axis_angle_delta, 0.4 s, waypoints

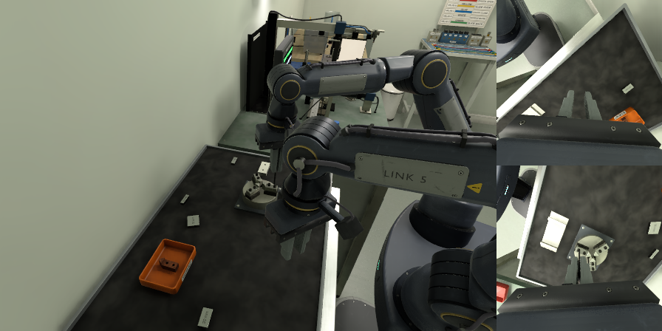R 497 98 1089, 0 0 -100, 70 71 0, 4. L 348 317 1101, 0 0 -100, 48 88 0, 20. Base. Camera 260 633 1530, 41 -68 -60, -85 -53 3

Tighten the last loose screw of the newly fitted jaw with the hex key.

right position: 0.2 0.0 0.0; rotation: 0.00 0.00 1.00 49.9; gripper: 0.0
left position: 0.0 0.0 0.0
base: 0.0 0.0 0.0
